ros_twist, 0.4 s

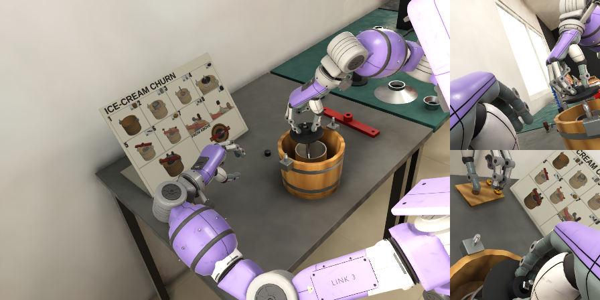R 530 48 965, -5 -4 -100, 82 57 -6, 23, tips 15 28 124, 23 66 125, 6 66 125, -10 43 56. L 579 251 942, 4 -74 -67, -36 61 -70, 37, tips 15 -21 124, 24 -72 125, 6 -72 125, -10 -40 66. Base. Camera -19 678 1557, 66 -44 -61, -64 -76 -14

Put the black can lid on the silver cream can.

right_twist: {linear: {x: -0.015, y: -0.017, z: -0.006}, angular: {x: 0.08, y: -0.10, z: 0.00}}
right_gripper: {position: 0.008}
right_thumb: {thumb_x: 0.000, thumb_y: 0.000, thumb_z: 0.000}
right_index: {index_x: 0.000, index_y: 0.000, index_z: 0.000}
right_middle: {middle_x: 0.000, middle_y: 0.000, middle_z: 0.000}
right_ring: {ring_x: 0.000, ring_y: 0.000, ring_z: 0.000}
left_twist: {linear: {x: 0.000, y: 0.000, z: 0.000}, angular: {x: 0.00, y: 0.00, z: 0.00}}
left_gripper: {position: 0.037}
left_thumb: {thumb_x: 0.000, thumb_y: 0.000, thumb_z: 0.000}
left_index: {index_x: 0.000, index_y: 0.000, index_z: 0.000}
left_middle: {middle_x: 0.000, middle_y: 0.000, middle_z: 0.000}
left_ring: {ring_x: 0.000, ring_y: 0.000, ring_z: 0.000}
cmd_vel: {linear: {x: 0.000, y: 0.000}, angular: {z: 0.000}}
